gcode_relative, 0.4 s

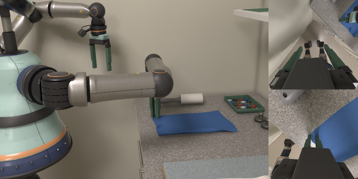R 505 -213 923, 1 0 -100, 3 -100 0, 15. L 411 -6 1126, 0 0 -100, 0 -100 0, 80. Camera -401 -936 1428, 70 64 -32, 67 -74 -5

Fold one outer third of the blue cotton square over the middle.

T1 G91 G1 X0.2 Y-7.9 Z0.0 A-0.5 B0.0 C0.0 S6.5
